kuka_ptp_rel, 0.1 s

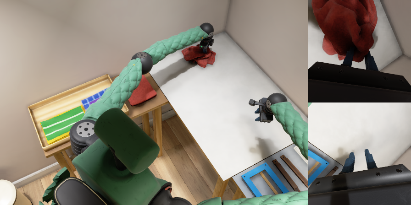R joints 105 49 -112 107 101 -59 -76, 788 -186 221, 11 29 -95, 76 59 27, 30. L joints 80 23 -88 34 -100 68 -63, 1128 368 69, 23 6 -97, 94 24 24, 30. Torso joints 698. Base. Camera -186 -426 1620, 41 40 -82, 67 -75 -4

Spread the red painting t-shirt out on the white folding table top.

L: GRIP(25.3)
